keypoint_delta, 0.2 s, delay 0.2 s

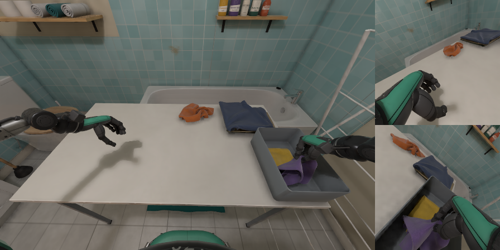R 435 445 272, 0 100 -4, -1 4 100, 1, tips 7 32 124, 21 46 124, 5 52 127, -13 47 122, -27 49 109. L -281 403 335, 35 94 -8, -21 0 -98, 47, tips 15 -16 124, 21 -78 125, 4 -78 125, -12 -78 122, -28 -80 109. Base. Head 0 41. Camera 571, 0 70 71, 100 0 0

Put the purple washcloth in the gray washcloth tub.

R499519526500500496501501487t515547475i496478488m501482491r501495497l500500500 L500500500499500496501500504t500500500i499500500m500500500r500500501l500500500 B500500500
